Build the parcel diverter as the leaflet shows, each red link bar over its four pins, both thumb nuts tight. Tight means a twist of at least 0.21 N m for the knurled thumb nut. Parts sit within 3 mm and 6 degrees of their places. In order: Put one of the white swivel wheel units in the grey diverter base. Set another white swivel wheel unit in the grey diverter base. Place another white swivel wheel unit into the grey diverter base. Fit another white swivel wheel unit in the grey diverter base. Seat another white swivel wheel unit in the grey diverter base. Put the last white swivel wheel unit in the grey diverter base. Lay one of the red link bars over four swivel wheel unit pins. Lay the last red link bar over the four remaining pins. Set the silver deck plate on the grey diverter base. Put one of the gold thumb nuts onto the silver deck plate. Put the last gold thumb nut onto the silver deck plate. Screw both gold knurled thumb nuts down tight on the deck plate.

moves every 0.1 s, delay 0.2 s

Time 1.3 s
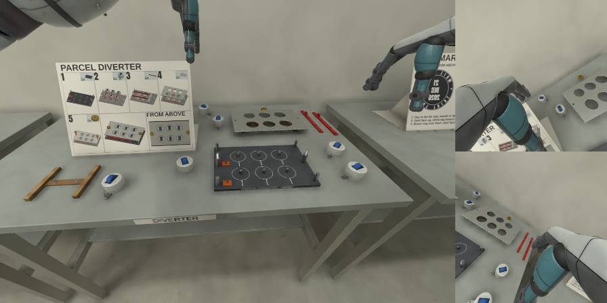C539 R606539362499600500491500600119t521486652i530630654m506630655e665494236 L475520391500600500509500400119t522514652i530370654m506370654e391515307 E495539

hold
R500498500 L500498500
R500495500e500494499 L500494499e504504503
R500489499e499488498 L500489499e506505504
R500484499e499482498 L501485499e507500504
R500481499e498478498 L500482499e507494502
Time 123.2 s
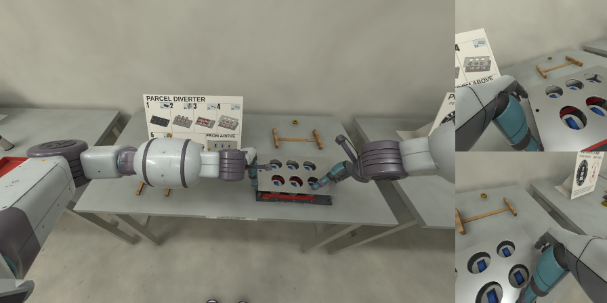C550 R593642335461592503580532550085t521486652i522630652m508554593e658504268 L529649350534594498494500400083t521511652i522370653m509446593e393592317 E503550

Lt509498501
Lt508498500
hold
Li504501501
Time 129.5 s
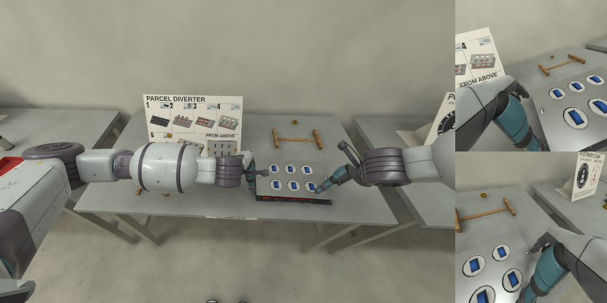C550 R596642334466594504580527554077t521486652i526613657m508554593e660507266 L525649348530595501495503400082t524511652i524372654m509446593e390593316 E503550

R489492503498497479500i497514496 L511476501499500520500e548476532
R493495502499498485500e473497536 L508483500500500515500
Re489503515 L504490499500500509500
R499499497 L502496497
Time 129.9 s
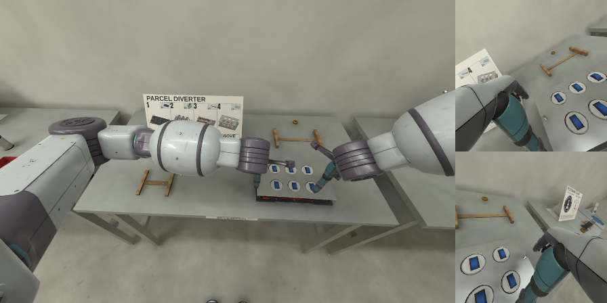C550 R594637333496600501582503557083t521486652i522625654m508554593e644496286 L528638347505600500495500400084t522514652i522373654m509446593e406582328 E503550

hold
hold
hold
hold
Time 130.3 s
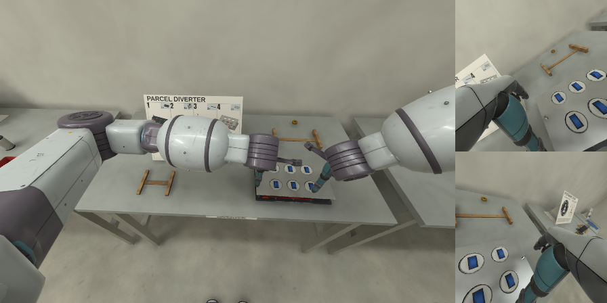C550 R593637334500600501582500557085t521486652i522629653m508554593e641497292 L528637348500600500495500400084t522514652i522373654m509446593e411580333 E503550

R500499501 L501499501
R501499501 L501499501
hold
hold
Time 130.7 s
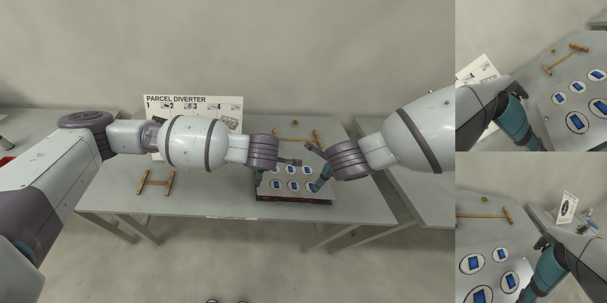C550 R593637334500600501582500557085t521486652i522629653m508554593e641497291 L528637348500600500495500400084t522514652i522373654m509446593e412580332 E503550

hold
hold
hold
L500500500
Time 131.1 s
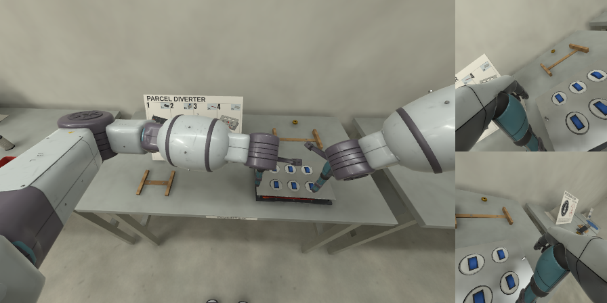C550 R594637335500600501582500557085t521486652i522629653m508554593e641497291 L528637348500600500495500400084t522514652i522373654m509446593e412580332 E503550

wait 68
L492492505500502500500
L483483511500504500500
L471472518500507499500
L463467522500510499500e451470489
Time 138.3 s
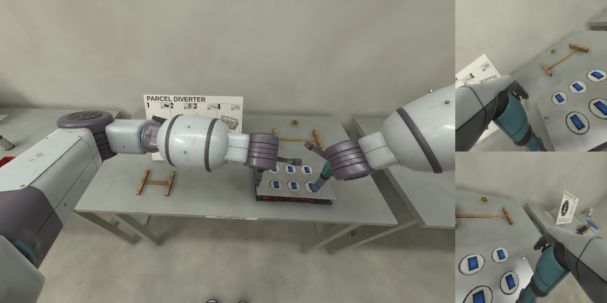C550 R594637334500600501582500557085t521486652i522629653m508554593e641497291 L527636349500600500494500400084t522514652i522373654m509446593e410579332 E503550

L457462526500511500500e446464485
R499500500499500499500 L456460527500512500500e447465481
L456458528500512500500e448466476
L456460527499512500500e452469474
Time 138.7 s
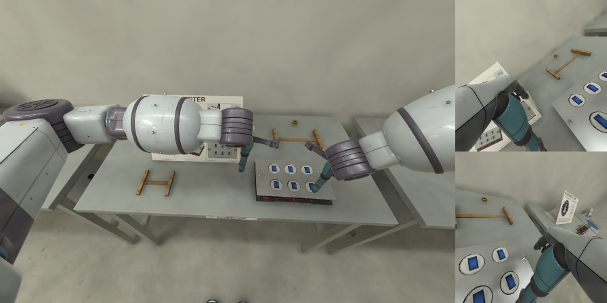C550 R594636334500600501582500557085t521486652i522629653m508554593e641497291 L513623357500600500481500402084t522514652i522373654m509446593e393567327 E503550

L456458528499512499500e456470472
L455459527499512499500e460474471
L455459528500512500500e465476472
L456459528500511500500e471478474
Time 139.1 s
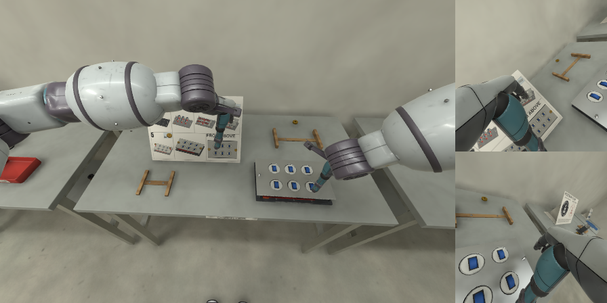C550 R593636334500600500582500557085t521486652i522629653m508554593e641497292 L495606368500600500465500406084t522514652i522373654m509446593e373554317 E503550

L456460528500511499500e475481476
L455461528500512499500e479484478
L453466529499513500500e482488481
L451469531500513500500e486491484
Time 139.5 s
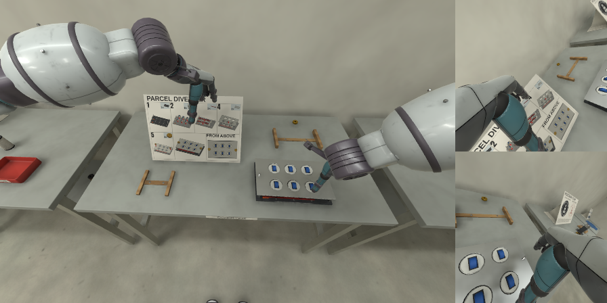C550 R593636334500600500582500557085t521486652i522629653m508554593e640497292 L477589380500600501449500414084t522514652i522373654m509446593e360545306 E503550

L448480533500514500500e490496488
L445487534500515500500e493500491
L445491535500515500500e497502496
L444493535500515500500e501502501
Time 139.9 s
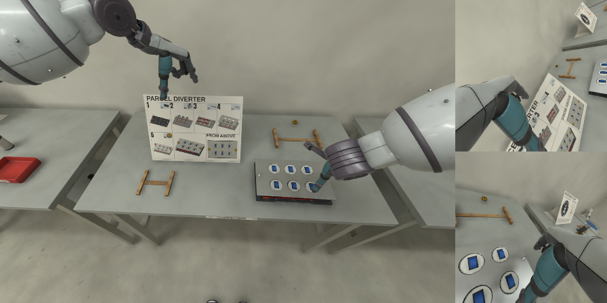C550 R593636334500600500582500557085t521486652i522629653m508554593e640497292 L456576392500600500434500425084t522514652i522373654m509446593e354541299 E503550

L445494535500515501500
L445492535500515501500
L445493535500515501500
L446493535500514501500e519496522
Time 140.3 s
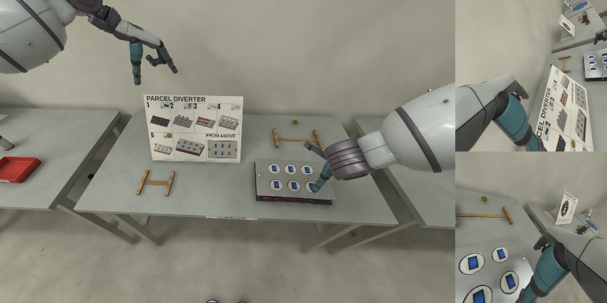C550 R594636334500600500582500557085t521486652i522629653m508554593e641497292 L433573406501600500419501441084t522514652i522373654m509446593e354542299 E503550

L449494532500514501500e523492525
L455494529500512502500e526490526
L466495522500509502500e524491523
L478497515500506502500e519492517
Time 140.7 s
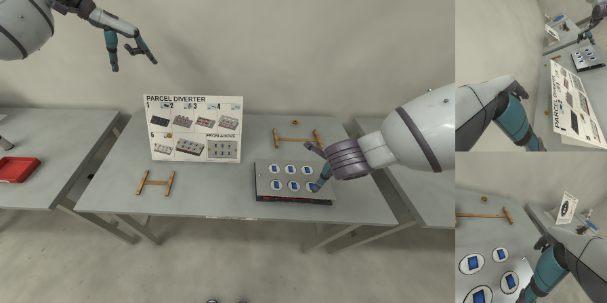C550 R593636334501600500582500557085t521486652i522629653m508554593e640497292 L410570420502600500408501460084t522514652i522373654m509446593e361541307 E503550

L490499507
L497498502500501502500
hold
hold
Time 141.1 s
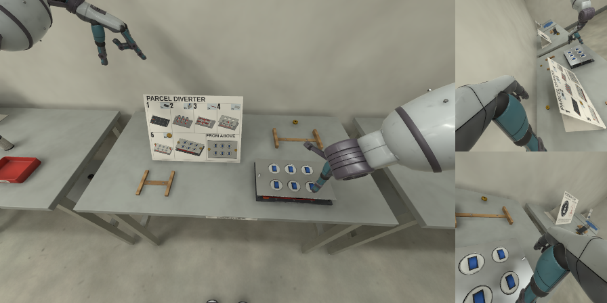C550 R593636334501600500582500557085t521486652i522629653m508554593e640497291 L400568426502600500405502469084t522514652i522373654m509446593e369538314 E503550

hold
hold
L501501500
hold
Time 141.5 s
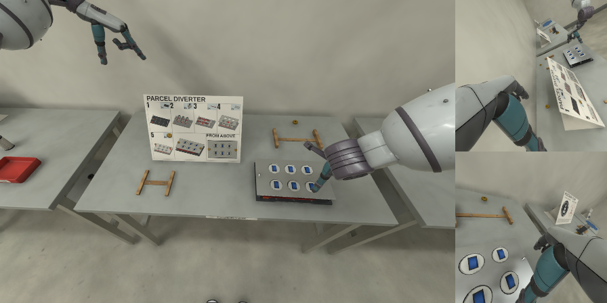C550 R593636334500600500582500557085t521486652i522629653m508554593e640497292 L400568426500600500405500469084t522514652i522373654m509446593e369538315 E503550

hold
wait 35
Li502497499m500500506
Li506497500m499494527
Li508496499m498467551
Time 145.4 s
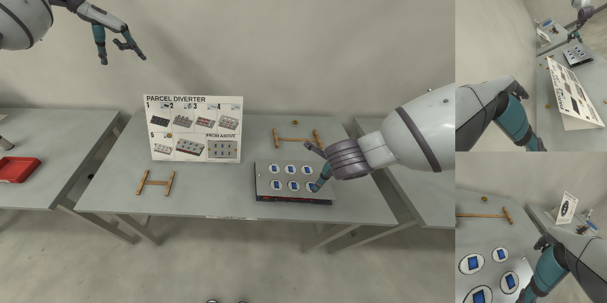C550 R593636334500600500582500557085t521486652i522629653m508554593e640497292 L400569426500600500405500469084t522514652i522373654m509446593e369538315 E503550

Li508496499m498438551
Li506497499m500443529
Lm503464506
Lm503480500
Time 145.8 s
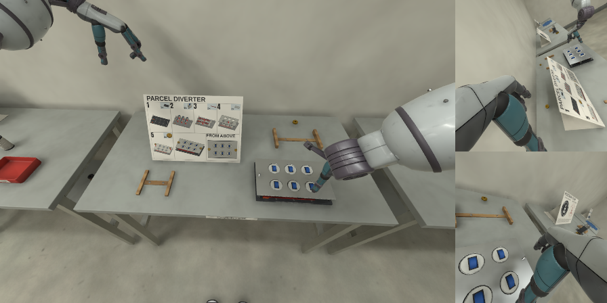C550 R593636334500600500582500557085t521486652i522629653m508554593e640497292 L400569426500600500405500469107t522514652i531374655m506399653e369538315 E503550

Lm502488500
hold
hold
R511495500500499500500 L508502493t499494502i501498500m500501500
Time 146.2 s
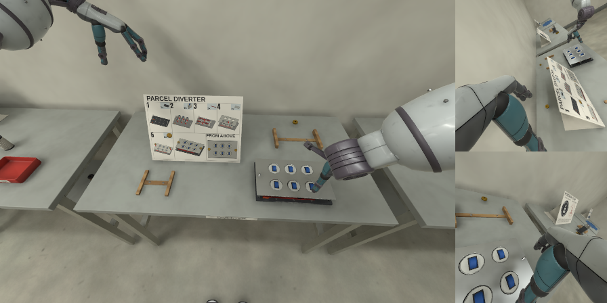C550 R593636334500600500582500557085t521486652i522629653m508554593e640497292 L400569426500600500405500469119t522514652i533375655m509371655e369538315 E503550

R523489499500497500500 L518504486500501500500t499490502i501501500m500505500
R536481498500496500500 L529505478500502500500t500488501i500506500m500508500
R545477497500495500500 L537504473t500489500i500509500m500510500
R548476497500495500500 L540506471500502500500t500491499i500509499m500510500e485507485
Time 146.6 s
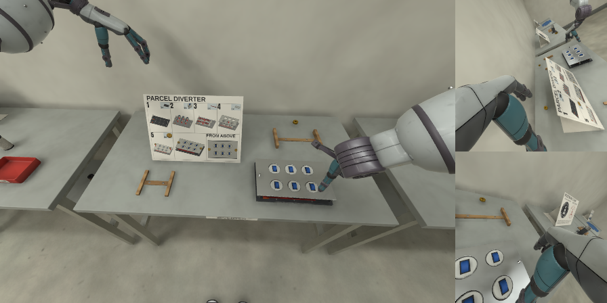C550 R600633334500600499580500560085t521486652i522629653m508554593e644495286 L405570422500600500405500470111t521506654i534376655m509374655e367540312 E503550

R547477498500495500500e512476448 L540507472500502499500t500491500i500509499m500510500e486505486
R546477499500495500500e502470456 L539507473500502499500t500490500i500509500m500510500e489505488
R545479500500495499500 L536508474t500489500i500509500m500511500e491506490
R537488499500496499500 L532506478500502499500t500489500i500510500m500511500e494504493
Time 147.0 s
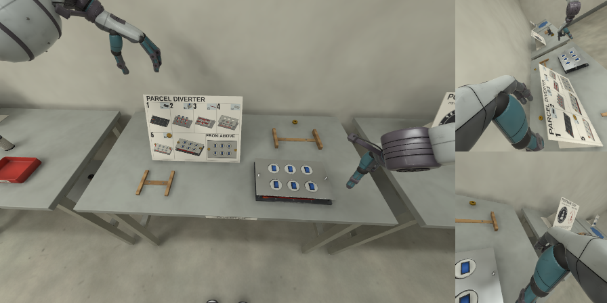C550 R618624334499600500576501565085t521486652i522629653m508554593e653487263 L421572412499600501404499472085t522493653i534389655m509387655e360542307 E503550

R521505498 L525506483t500490500i500511500m500511500
R508513500 L516502490t500491500i500511500m500510500
L507500496t500492500i500510500m500510500
L501501500t500499500i500505500m500505500
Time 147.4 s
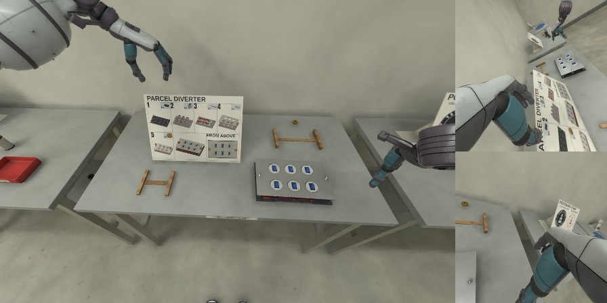C550 R631621333500600500573501569085t521486652i522629653m508554593e654481251 L433574403499600501403500474058t522480653i534402655m509401655e358544304 E503550

Lt500498500i500503500m500505500
Lt500501500m500501500
Lt500495499i500503499m500503499
R501501499 Lt500498500i500501500m500501500
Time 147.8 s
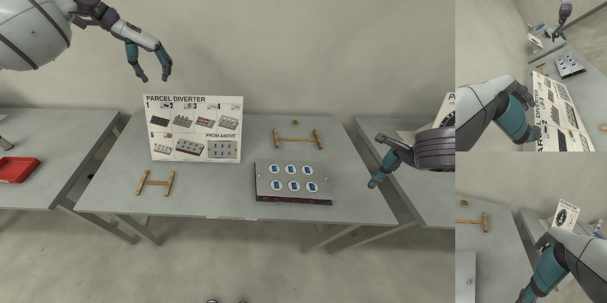C550 R631623333500600500573500569085t521486652i522629653m508554593e655483251 L434575402500600501403500474045t522476653i534410655m509409655e358544303 E503550

R501502499 L502500499t500497500i500502500m500502500
R500501499 L501500499t500501500i500499500m501500500
Lt500501500i500499500
Lt500501500
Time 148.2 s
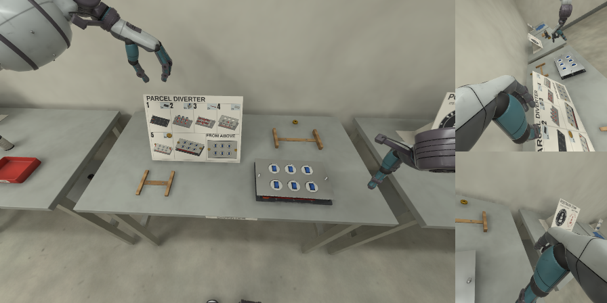C550 R631623333500600500573500569085t521486652i522629653m508554593e655483251 L434574402500600501403500474040t522473653i534412655m509411654e357544303 E503550

Lm499500500
hold
B500501499
B501504496
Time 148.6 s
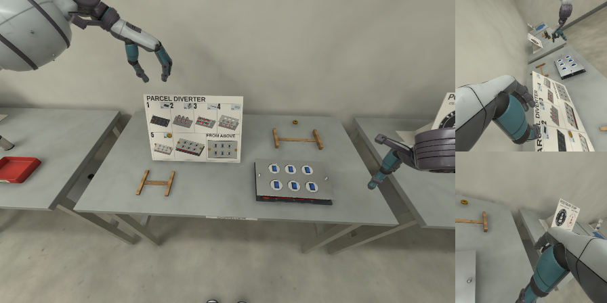C550 R631623333500600500573500569085t521486652i522629653m508554593e655483251 L434574402500600501403500474042t522474653i534411654m509411654e357544303 E503550

B501509492
B501513489
B502517487
B502521484
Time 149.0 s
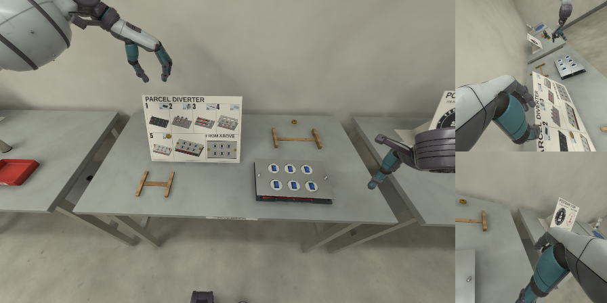C550 R631623333500600500573500569085t521486652i522629653m508554593e655483252 L434574402500600501403500474042t522474653i534411654m509411654e357544302 E503550

B503524481
B503527478
R500500500 B503530476
B504532474
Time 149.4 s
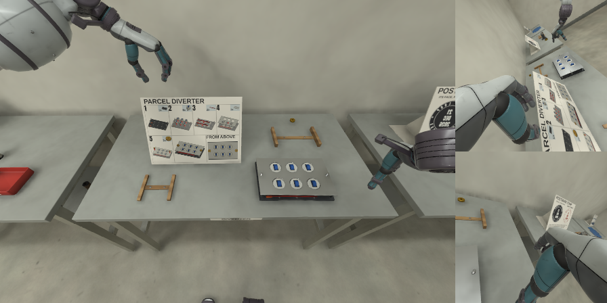C550 R631623333500600500573500569085t521486652i522629653m508554593e656483252 L434574402500600501403500474042t522474653i534411654m509411654e358544302 E503550

B504534472
B504537470
B504539469
B505539468
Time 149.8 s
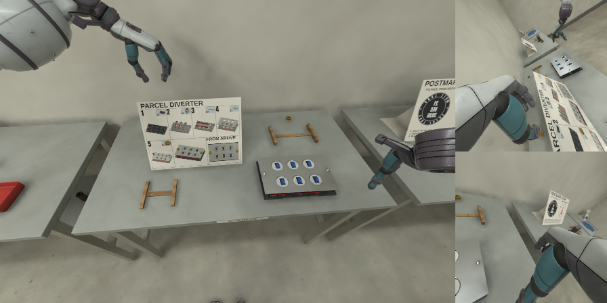C550 R631623333500600500573500569085t521486652i522629653m508554593e656483253 L434574402500600501403500474042t522474653i534411654m509411654e358544301 E503550

B505540468
B505540467
B505541467
B505540468
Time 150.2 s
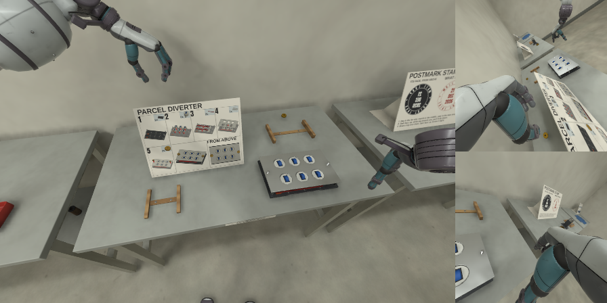C550 R631623333500600500573500569085t521486652i522629653m508554593e657483253 L434574402500600501403500474042t522474653i534411654m509411654e358544301 E503550

B505539469
B505538469
B505537470
B504534472
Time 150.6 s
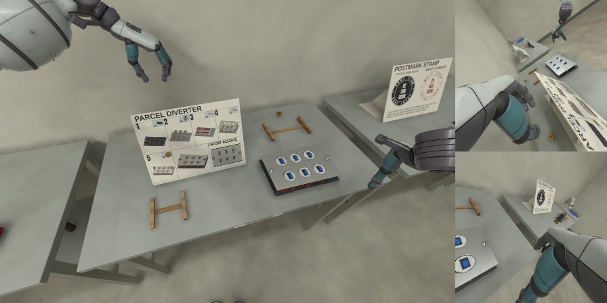C550 R631623333500600500573500569085t521486652i522629653m508554593e657483253 L434574402500600501403500474042t522474653i534411654m509411654e359544301 E503550

B503532474
B503529476
B503527478
B503523481
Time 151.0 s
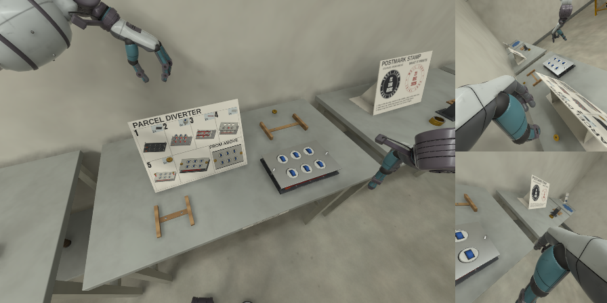C550 R631623333500600500573500569085t521486652i522629653m508554593e656483252 L434574402500600500403500474042t522474653i534411654m509411654e358544301 E503550

B502520484
B502516487
B501513490
B501509493
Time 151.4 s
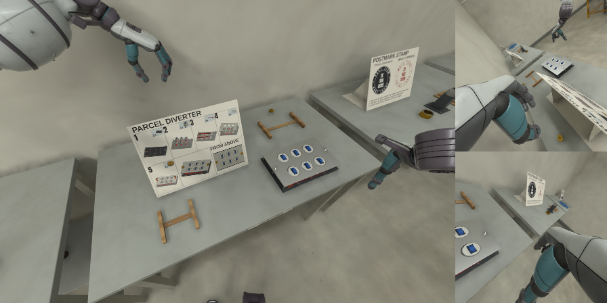C550 R631623333500600500573500569085t521486652i522629653m508554593e656483252 L434574402500600500403500474042t522474653i534411654m509411654e358544302 E503550

B500505496
hold
hold
hold
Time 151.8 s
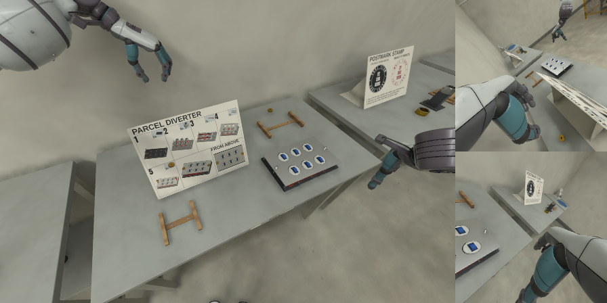C550 R631623333500600500573500569085t521486652i522629653m508554593e655483251 L434574402500600501403500474042t522474653i534411654m509411654e358544303 E503550

hold
hold
hold
L500512502
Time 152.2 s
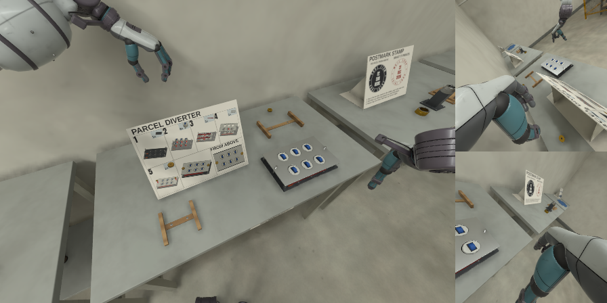C550 R631623333500600500573500569085t521486652i522629653m508554593e655483251 L434574402500600501403500474042t522474653i534411654m509411654e357544303 E503550

L501526505
L501544507
L501553509e503519501
L501562506e502521499
